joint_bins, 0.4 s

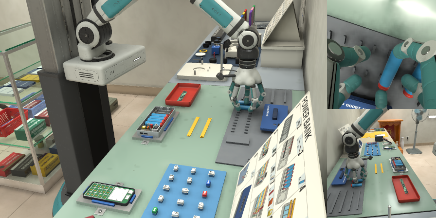R joints -10 46 85 -4 49 -51, 666 99 793, 1 -5 -100, 44 90 -4, 59, tips 0 -36 146, 36 -13 148, 22 30 147, -23 32 147, -35 -11 146. Torso joints 597. Base. Camera 972 -1015 1343, -46 77 -44, 87 48 -7

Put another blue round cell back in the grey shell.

127 128 128 128 128 129 60 128 128 127 125 129 126 127 127 126 128 127 126 130 129 126 128 128 128 128
